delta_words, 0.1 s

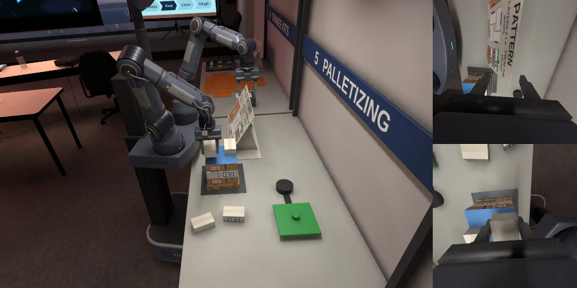R -77 698 963, 0 100 0, -100 0 -1, 54. L 116 558 1252, 0 100 0, 100 0 1, 66. Base. Camera 919, -4 57 82, 100 7 0

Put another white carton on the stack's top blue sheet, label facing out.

R down 22 near 1 tipaway 0 close 10 L right 0 B500500500
